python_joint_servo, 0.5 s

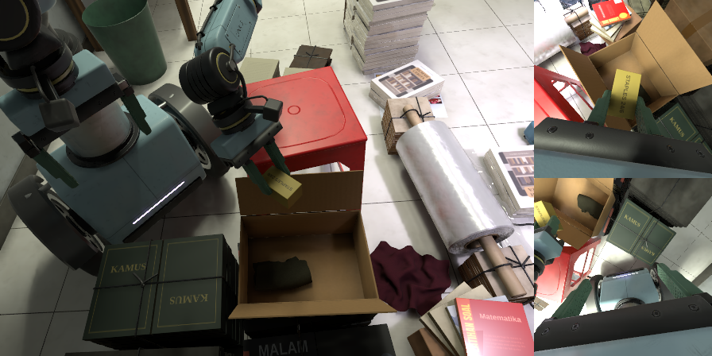R joints 101 19 -111 108 -85 71 -94, 380 -41 652, 0 0 -100, 0 -100 0, 110. L joints 38 29 -63 96 19 -74 61, 509 143 493, 53 1 -85, 3 -100 0, 39. Torso joints 8. Camera 767 -70 979, -46 35 -82, 72 69 -11
right.servo_j([1.766, 0.338, -1.937, 1.882, -1.481, 1.231, -1.647])
right.gripper.move(0.110)
left.servo_j([0.672, 0.514, -1.101, 1.683, 0.336, -1.293, 1.068])
left.gripper.move(0.039)
torso.move(0.008)

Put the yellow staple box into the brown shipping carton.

left.servo_j([0.662, 0.461, -1.114, 1.575, 0.308, -1.227, 1.059])
left.gripper.move(0.000)
